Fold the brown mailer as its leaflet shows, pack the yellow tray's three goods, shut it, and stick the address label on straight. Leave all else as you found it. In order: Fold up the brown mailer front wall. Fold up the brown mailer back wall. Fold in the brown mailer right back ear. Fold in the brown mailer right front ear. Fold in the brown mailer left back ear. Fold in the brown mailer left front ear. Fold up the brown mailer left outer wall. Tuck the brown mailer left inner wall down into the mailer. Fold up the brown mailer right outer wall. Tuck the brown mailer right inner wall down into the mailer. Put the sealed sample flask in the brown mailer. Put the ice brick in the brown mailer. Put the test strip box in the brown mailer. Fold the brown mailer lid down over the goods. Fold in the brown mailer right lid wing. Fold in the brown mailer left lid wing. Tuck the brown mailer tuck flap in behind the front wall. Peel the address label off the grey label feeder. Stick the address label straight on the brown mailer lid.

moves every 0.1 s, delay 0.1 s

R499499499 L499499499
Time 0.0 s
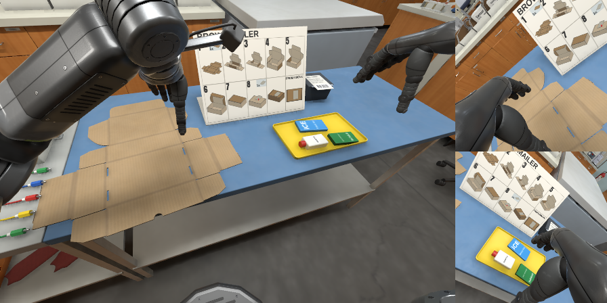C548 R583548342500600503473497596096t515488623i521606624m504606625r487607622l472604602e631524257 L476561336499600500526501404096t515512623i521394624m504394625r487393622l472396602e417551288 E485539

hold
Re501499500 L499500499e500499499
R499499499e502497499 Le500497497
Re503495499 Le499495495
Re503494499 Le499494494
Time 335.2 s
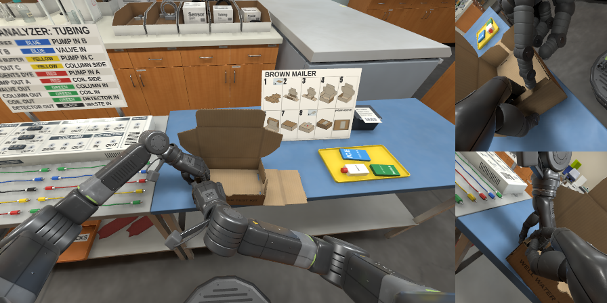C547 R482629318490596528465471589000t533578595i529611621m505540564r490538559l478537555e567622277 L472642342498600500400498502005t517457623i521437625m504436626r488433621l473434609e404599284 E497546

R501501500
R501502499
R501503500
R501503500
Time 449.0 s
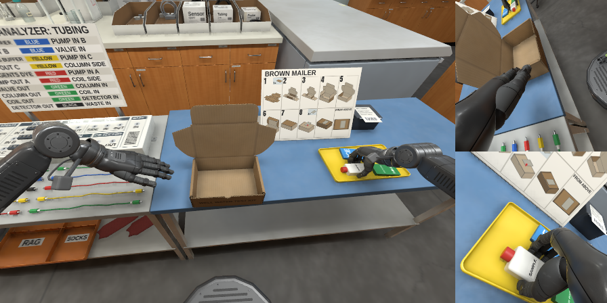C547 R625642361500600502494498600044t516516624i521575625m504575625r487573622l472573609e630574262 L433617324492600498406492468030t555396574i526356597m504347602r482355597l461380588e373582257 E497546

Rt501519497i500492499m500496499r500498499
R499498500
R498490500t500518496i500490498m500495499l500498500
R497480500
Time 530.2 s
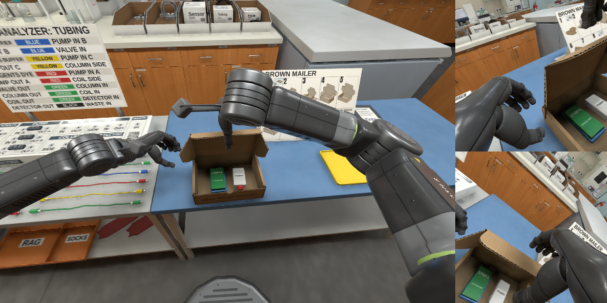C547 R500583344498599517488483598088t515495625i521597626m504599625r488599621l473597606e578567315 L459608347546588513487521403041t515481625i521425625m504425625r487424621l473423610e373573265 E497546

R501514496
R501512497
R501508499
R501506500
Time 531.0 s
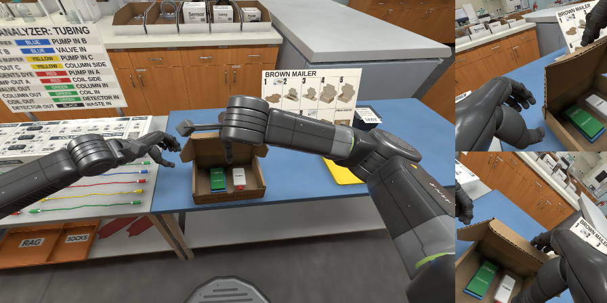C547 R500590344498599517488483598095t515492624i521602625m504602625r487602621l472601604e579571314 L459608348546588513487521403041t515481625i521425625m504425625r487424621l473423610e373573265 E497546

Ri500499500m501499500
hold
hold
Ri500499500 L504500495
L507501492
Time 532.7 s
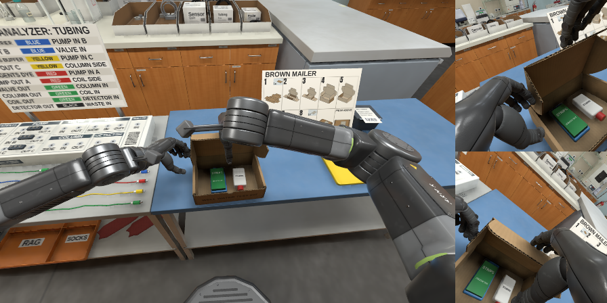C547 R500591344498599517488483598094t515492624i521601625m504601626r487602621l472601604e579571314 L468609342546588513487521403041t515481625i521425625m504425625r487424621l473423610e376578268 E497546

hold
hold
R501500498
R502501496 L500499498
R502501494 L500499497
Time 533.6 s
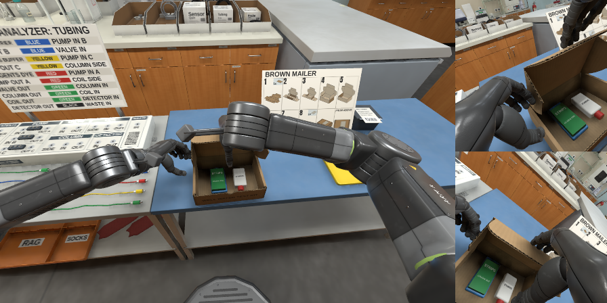C547 R500591341498598517488483598096t515492624i521602625m504603625r487602621l472601604e579572314 L468610341546588513487521403041t515481625i521425625m504425625r487424621l473423610e375577267 E497546

R502503493500500500500 L502503497
R502503493i500497501m500497500 L501503497
R502503493 L501503496
R502503493m500497500 L501503496i500499500
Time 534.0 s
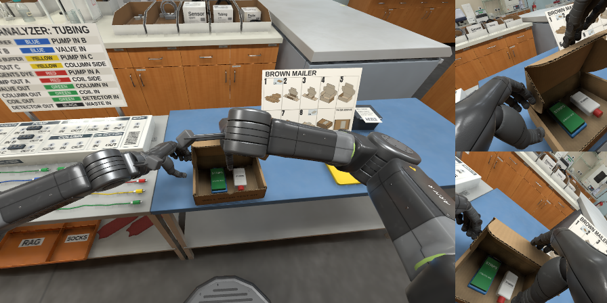C547 R500592339498598518488482598095t515492624i521602626m504602625r487602621l472601604e579573314 L468611340546588513487521403041t515481625i521425625m504425625r487424621l473423610e375577266 E497546

R502504493500500500500i500497500m500497500 L502503497
R502504493 L502502497
R502504493 L502502497
R501505493i501497500m500497501 L502502496
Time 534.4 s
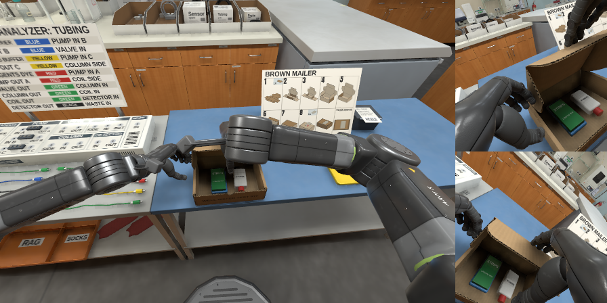C547 R501593337498598519488481597095t515492624i520602625m504602625r487602621l472601604e579574313 L468613339546588513487521403041t515481625i521425625m504425625r487424621l473423610e375578266 E497546

R501506493 L502503496
R501506493499499500500i501496501 L502503496
R501499501500500500500m501495501 L501498500
R500499503499500500500i501494502m501493501 Li500501500
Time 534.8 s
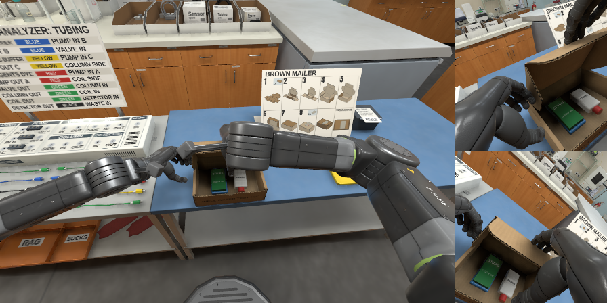C547 R501593336498598520488479597096t515492624i521602624m503603625r487602621l472601604e580574313 L469614338546588513487521403041t515481625i521425625m504425625r487424621l473423610e375579265 E497546

Ri501495502m501494501
R501501499498499500500
Rm501497501
hold
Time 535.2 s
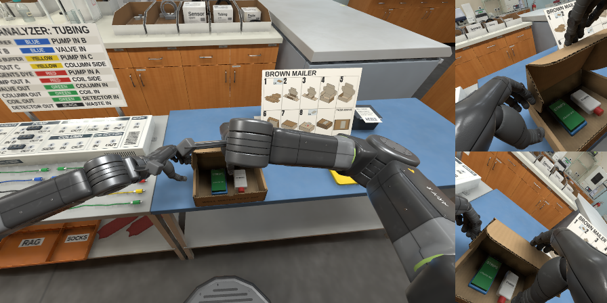C547 R501593337498598520489480597093t515492624i521600626m504600625r487602621l472601604e579574313 L469613338546588513487521403041t515481625i521426625m504425625r487424621l473423610e375578265 E497546

R500502500i500498501 L501498500
R499500503498499499500 L499496502
R499498506497499499500m500497501 L496494504
R499495509i500499500 L494492506i500499501
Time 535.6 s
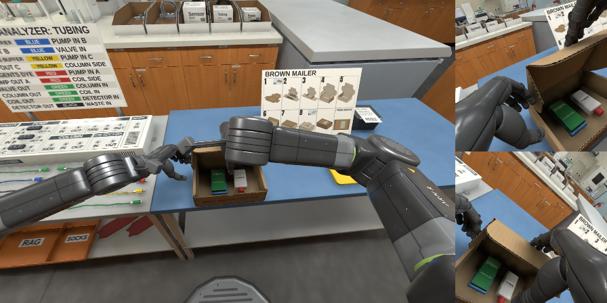C547 R500592338498598519488481597092t515492624i521599626m504599626r487602621l472601604e579573314 L468612339546588513487521403041t515481625i521426625m504425625r487424621l473423610e375578266 E497546

R499494512m500499500 L493491508
R500493513i500501499m500501500 L491491509
R500492513i500504498m500503499 L491492508i500500499
R500489510i500506497 L495494504
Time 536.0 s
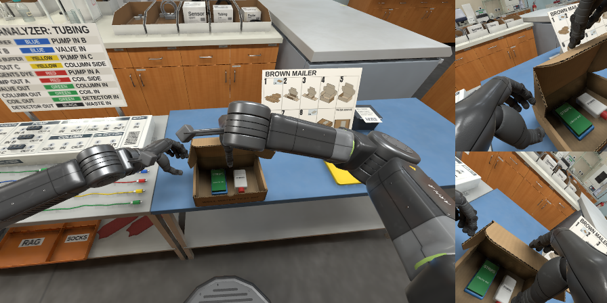C547 R500590343499599517487483598090t515492624i521595627m504599626r487602621l472601604e579572314 L464609342546588513487521403041t515481625i521425626m504425625r487424621l473423610e374575265 E497546

R502485508501499501500t500503501i500505498m500500499r500497500l500498501 L499497501
R509481508503495502500i500503499
R518480509504492503500t500504500i500503498m500497500r500496500l500497502
R527483510505490503500t500503500
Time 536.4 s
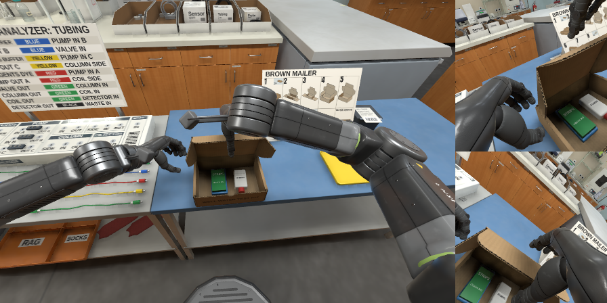C547 R503584347496598520482480596087t515495625i521595627m504599625r488599621l472599605e583569313 L464609343546588513487521403041t515481625i521425625m504425625r487424621l473423610e374574265 E497546

R531489510505489504500t500503499m500497500r500497500l500497501
R529495508506488504500t500502500e545502476
R526498506506487505500t500505501i500506499r500498500
R523500504506487504500t500501500i501508498m500499500
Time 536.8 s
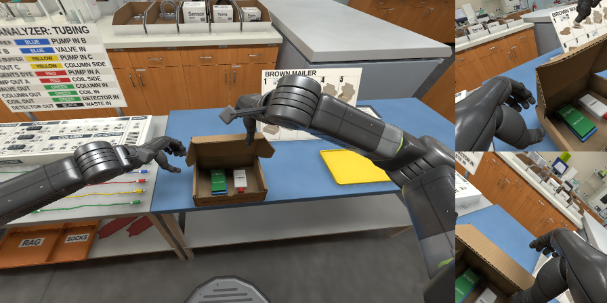C547 R513581351487596525468472591083t515499625i521596627m504596625r488596621l473593608e599570305 L464609343546588513487521403041t515481625i521425625m504425625r487424621l473423610e374575265 E497546

R523502505507486505500t500501500i500502498m500498500r500498500l499502499
R521503505507486505500m500498500
R521504505507486505500t500501500i500496500m500497500r500498500l499502499
R521505505506487504500i500495500m500498500
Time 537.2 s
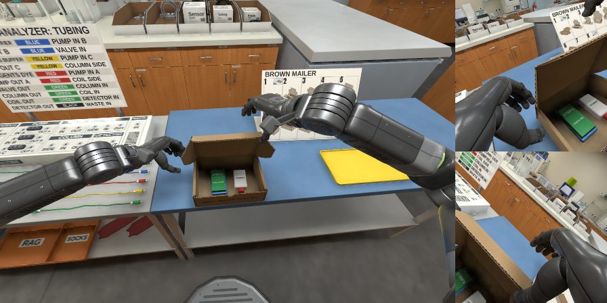C547 R521583353476592530454462580081t515500625i521598625m504594625r488594621l473592608e613572293 L464609343546588513487521403041t515481625i521425625m504425625r487424621l473423610e374575265 E497546

R520505505506487504500t500502500i500495500m500498500r500498500l500502499
R519505505506487504500i500496500
R517505504506486505500t500505500i500499500m500498500r500498500l499502499
R516505505506486505500t500499500m500499500
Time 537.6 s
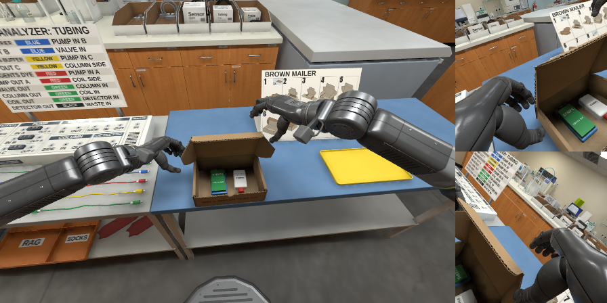C547 R527585356465588532443453567075t515503625i521593625m504592625r488592621l474590609e622571283 L464609343546588513487521403041t515481625i521425625m504425625r487424621l473423610e373575265 E497546

R514504505507486505500t500502500i500498500m500499500
R512504505507487504500t500507500i500495500m500497500l499503499
R510504505507487504500t500501500i500497500m500499500r500499500 Li500501501
R509505506506487504500
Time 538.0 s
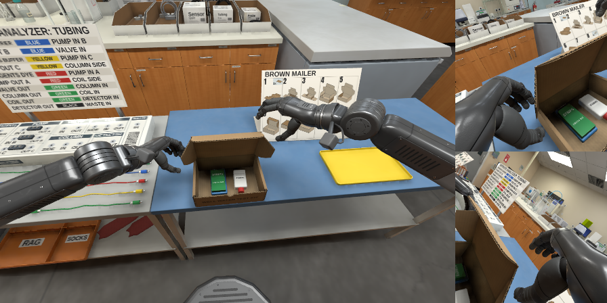C547 R532587358454583533435444551068t515507625i521589625m504589625r488591621l473590609e625570278 L464609343546588513487521403041t515481625i521425625m504425625r487424621l473423610e373575265 E497546

R509506507506486505500l500502499
R507507506507486505500
R506507505507486504500
R504508503507486504500r500499500l499502499
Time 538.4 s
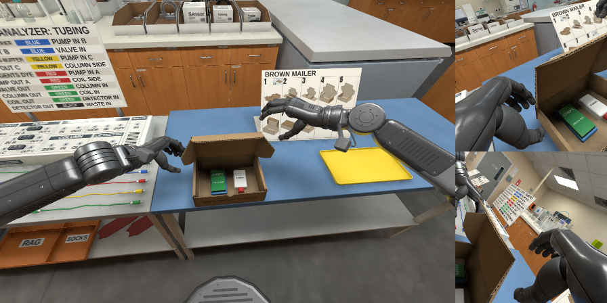C547 R535589361444577530431436534071t515504625i521589625m504590625r488591621l474589609e622577278 L464609343546588513487521403041t515481625i521425626m504425625r487424621l473423610e373575265 E497546

R501508502506487504500 Li500500499
R495509500505489504500
R492507499504492503500
R494504498e496504504
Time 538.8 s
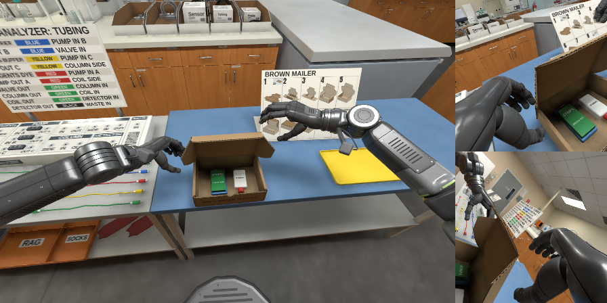C547 R534592361436572526431431520071t515504625i521589625m504590625r488590621l473588609e618584279 L464609343546588513487521403041t515481625i521425625m504425625r487424621l473423610e373575265 E497546

R497501499501499500500
hold
hold
hold
hold
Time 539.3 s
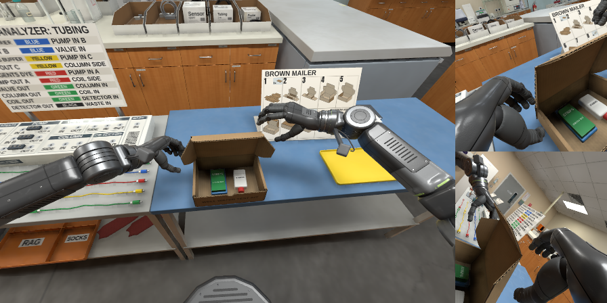C547 R532593361435571526431430517071t515504625i521589625m504590625r488590621l473588609e617585280 L464608343546588513487521403041t515481625i521425625m504425625r487424621l473423610e373574265 E497546

hold
R499499499
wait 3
R491495496499502500500 L498496497
R483492492499503499500 L496494494
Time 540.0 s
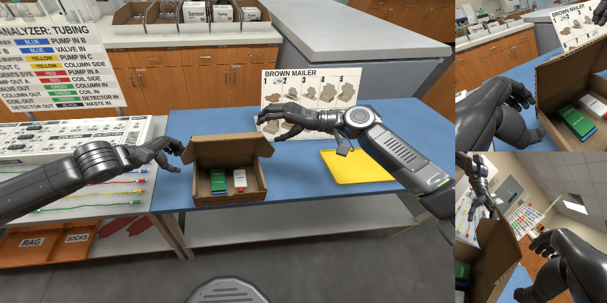C547 R531592361435571526431430518071t515504625i521589625m504590625r488590621l473588609e617585280 L464608343546588513487521403041t515481625i521425625m504425625r487424621l473423610e373574265 E497546

R483494490 L497494494
R491500491 L500497496
R495503493 L503499497
R496503494 L505500498
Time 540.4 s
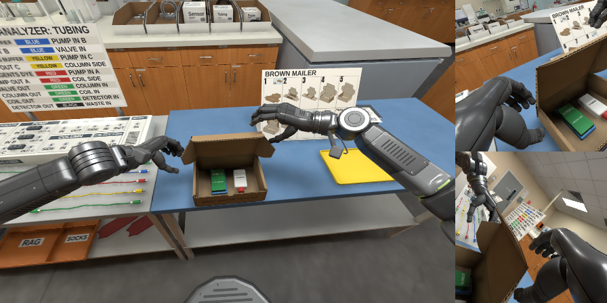C547 R527592358436572527430431520071t515504625i521589625m504590625r488590621l473588609e618584280 L463607341546588513487521403041t515481625i521425625m504425625r487424621l473423610e373573264 E497546

R496502495 L506500497
R495502495t500501500 L507500496
R494502495t501501500 L508500496i501499501
R493502495 L509500496
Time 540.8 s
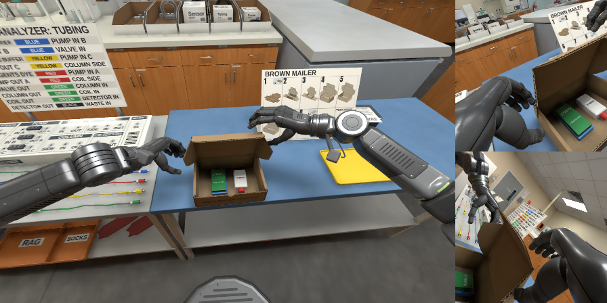C547 R525593356436572527430431520071t514504625i521589625m504590625r488590621l473588609e618584279 L466607340546588513487521403041t515481625i520426625m504425625r487424621l473423610e374575265 E497546

R494503495 L509500496
R494503496 L508501497
R494503497 L508501498
R494503498t502501500 L506500499
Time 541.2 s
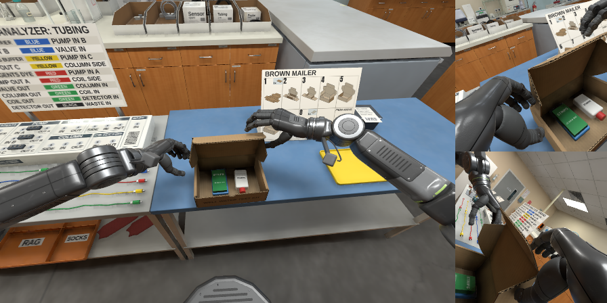C547 R523594355436572527430431520071t514504624i521589625m504590625r488590621l473588609e618585280 L468608339546588513487521403041t515481625i521426626m504425625r487424621l473423610e375576267 E497546

R495503499 L504499500
R495504499 L503499500
Rt502502500 Li500498500
hold
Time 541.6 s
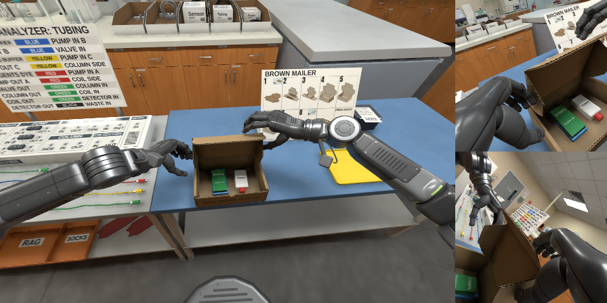C547 R521595354436572527430431520072t514503624i521589625m504590625r488590621l473588609e617585280 L470608339546588513487521403041t515481625i521426626m504425625r487424621l473423610e376577268 E497546

Rt503502500
hold
Li501497500
R500500499 L500500499
R501500497t502502501 L502501498
R502500495501499501500 L503501496
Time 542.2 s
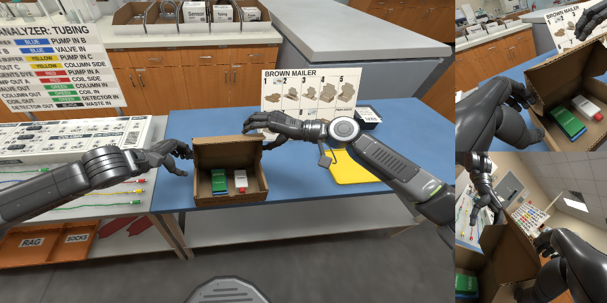C547 R521596354436572527430431520071t515504624i521589625m504590625r488590621l473588609e617586279 L470608339546588513487521403041t515481625i521425625m504425625r487424621l473423610e376577268 E497546

R503500494501498501500t502503501 L503501496
R503500493501498501500 L503501496
R502501494502498500500 L502502496
R500502494502498501500t502502500 L502503495
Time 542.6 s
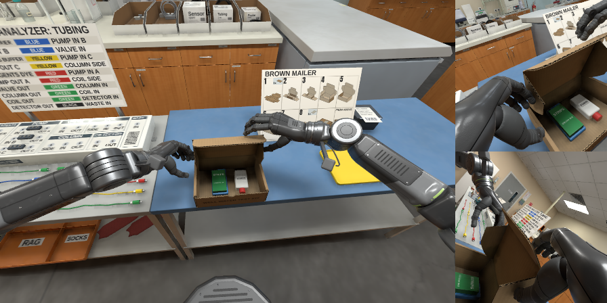C547 R522596352435571527430430517071t515504625i521589625m504590625r488590621l473588609e618586278 L471609338546588513487521403042t515481625i521424625m504425625r487424621l473423610e376578268 E497546

R500503495502497501500 L501503495
R500503494502497501500 L500502496
R500503494502497501500 L500502496i500501500
R500503494502497501500t501502500 L500502496
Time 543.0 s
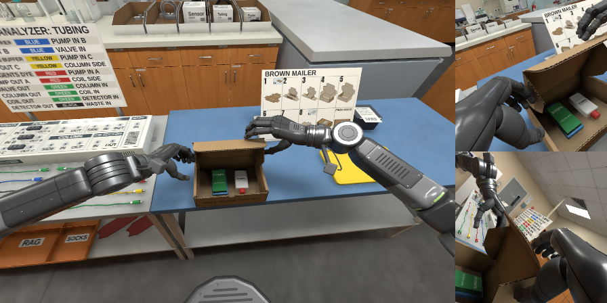C547 R523597350434570526430429512070t516505625i521589625m504590625r488590621l473588609e618589276 L471610337546588513487521403042t515481625i521423625m504425625r487424621l473423610e376579267 E497546

R500504494502497501500 L501502496i500501500
R500504494502497501500 L501502496i500501500
R500503495502497501500t501501500e500502497 L501503496
R500503495502497501500 L500503496i501501500
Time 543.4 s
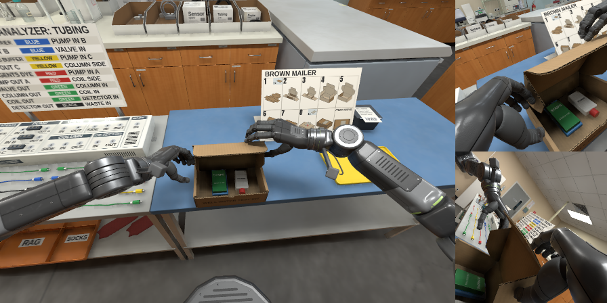C547 R523598348432569526431428508070t515505624i521589625m504590625r488590621l473588609e617590275 L471611336546588513487521403041t515481625i521424625m504425625r487424621l473423610e376579266 E497546

R501503495502497501500 L500503497
R500504494502497501500 L500503497
R500504494502497501500t501500500 L501502496
R500504494502497500500 L501502496
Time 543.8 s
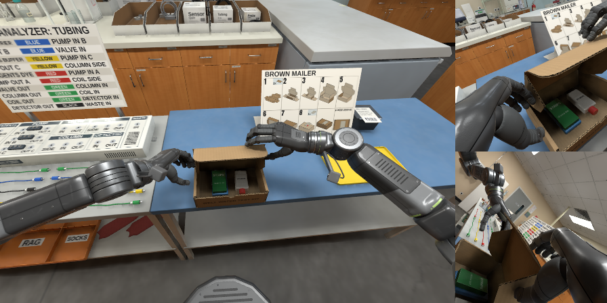C547 R523600346430567525431427503070t515505624i521590625m504590625r488590621l473588609e617591274 L471613335546588513487521403041t515481625i521425625m504425625r487424621l473423610e375580265 E497546

R500504495502497500500 L501502496
R500504495502497500500 L501503497
R500505495501497501500i501499500 L501503497
R500505495501497501500 L501503497
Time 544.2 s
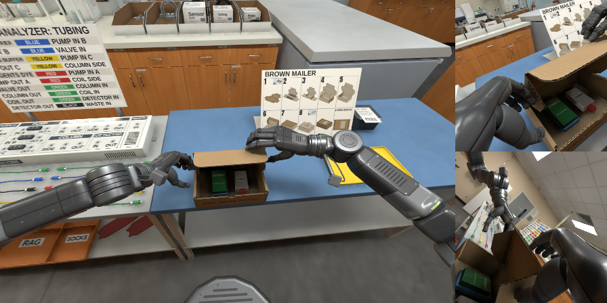C547 R523602344429566524431427498071t515504624i521590625m504590625r488590621l473588609e617593273 L472614333546588513487521403041t515481625i521426625m504425625r487424621l473423610e375581264 E497546

R500505495502496500500 L500503497i500499500
R500504496502496500500i500498500 L500503497
R500504496502497500500 L500503497
R500504496502497500500 L500503497i500498500
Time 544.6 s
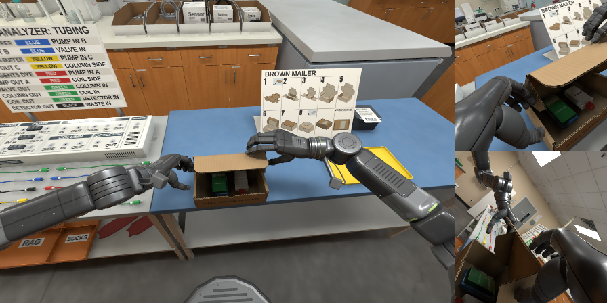C547 R523604343428566522432427493071t515504624i521590625m504590625r488590621l473588609e616594273 L472615332546588513487521403041t515481625i521426625m504425625r487424621l473423610e375581264 E497546

R500505495502497500500i500498500 L500503497
R500505496502497500500 L501503497
R499506496502497500500i500497500 L501503498
R499505496502496499500 L501503498
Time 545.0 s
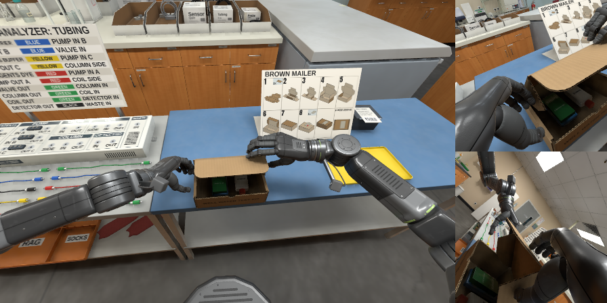C547 R524605341427565521432427489071t515504624i521590625m504590625r488590621l473588609e615595272 L472617331546588513487521403041t515481625i521426625m504425625r487424621l473423610e375582263 E497546

R500506496502496499500 L500503498
R500505496502497499500t501501501 L500503498i501498501
R500505496502497500500 L500504497
R500505496502497500500 L500504497
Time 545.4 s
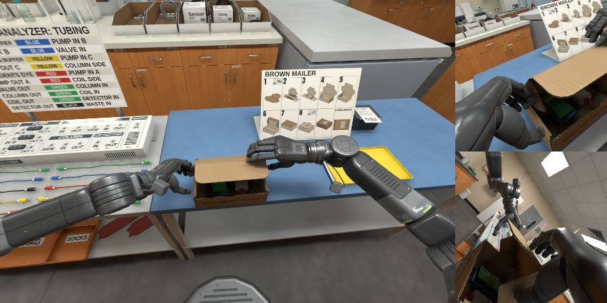C547 R524607340427565519432428484071t515504624i521590625m504590625r488590621l473588609e615596272 L472618331546588513487521403041t515481625i521425625m504425625r487424621l473423610e375583262 E497546

R499506497502497500500i501497501 L501504498i501498500
R499506497502497499500t500502500i500496500m500499500r500496500l499500500 L501503498i501499500
R499506497502497499500t500506500i500495500m500498500r500494500l499497500 L501503498
R500506497502497499500l499498500 L500503498
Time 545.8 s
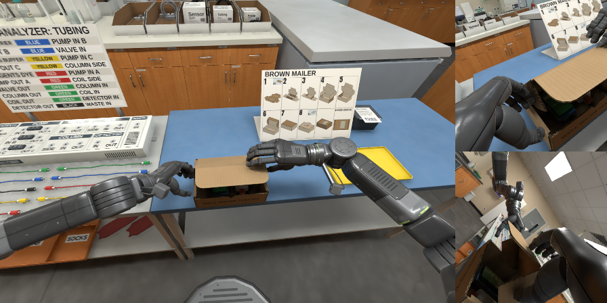C547 R524610338426565518433429478071t515504625i521589625m504590625r488588621l473587610e614597272 L472620330546588513487521403041t515481625i521425626m504425625r487424621l473423610e375584261 E497546

R500506498502497499500t500506500i500495500m500498500r500497500l499500499 L500504498
R500506498502496499500i500494500r500498500l499502498 L500504498e500499501
R499506498e499499503 L501504498
R499504499501498499500t500502500i500495501
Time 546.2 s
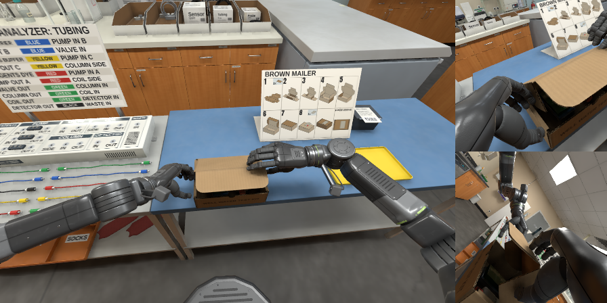C547 R524612337426565516433431473068t515506625i521589625m504587625r488583621l473584610e613598273 L472622329546588513487521403042t515481625i521424626m504425625r487424621l473423610e375584261 E497546

Rt500501500i500496501
Rt501500500m500501500 L500500500i501500500
Rt500499500i500496500
Ri500497500 Li500500499
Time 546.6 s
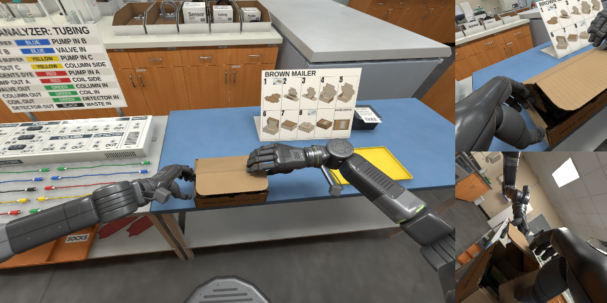C547 R524613337426565516433431472069t515505625i521589625m504588625r488583621l472585609e613597273 L472623329546588513487521403041t515481625i521424626m504425625r487424621l473423610e375584261 E497546

hold
hold
hold
R500498500500500496500 L494497500i500500501
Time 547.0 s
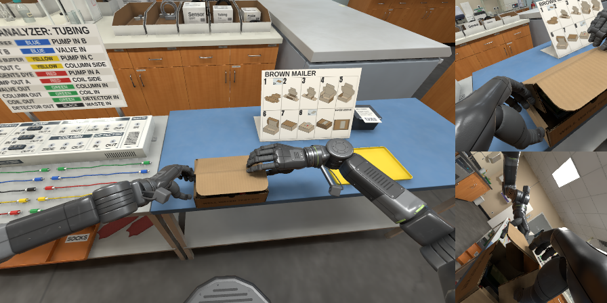C547 R524613337426566516433431472070t515504625i521589625m504588625r488583621l472585609e613597273 L472623329546588513487521403041t515481625i521425625m504425625r487424621l473423610e375584261 E497546

R500497500501500492500 L487494499
R500496501501501490500 L483484500
R500496501501501490500 L485474500500500501500
R501496501501501491500i499500500m500501500r500507500l500505500 L491466501500498503500
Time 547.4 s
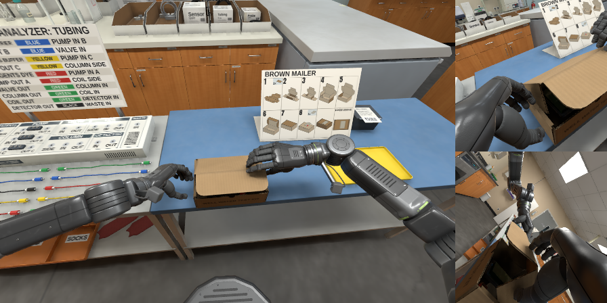C547 R524612337433572516427438472070t515504625i521589625m504588625r488583621l472585609e615593275 L467619329546588513487521403041t515481625i521425626m504425625r487424621l473423610e372578258 E497546

R501497501501500492500l500507500 L498466501499497505500
R501498501501500495500 L508466502499495508500
Ri500499500 L517467503499493511500
L525471503498491512500
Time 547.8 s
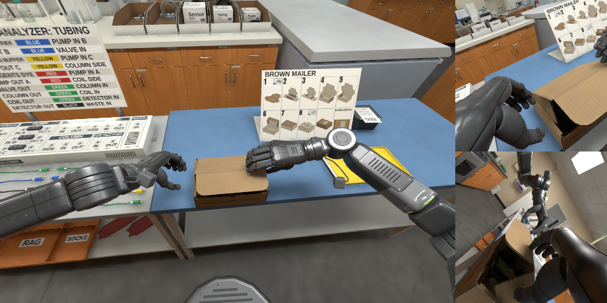C547 R525611337440578518421446471071t515504625i521590625m504589625r488590621l472591609e616591277 L467606329538591515490520402041t515481625i521425626m504425625r487424621l473423610e375576268 E497546

L529476503498491513500e543500563
Ri500498501 L533484502498492513500e551498563
L536490502499492513500e558497559
Ri500497501 L537495502499492511500e561498551
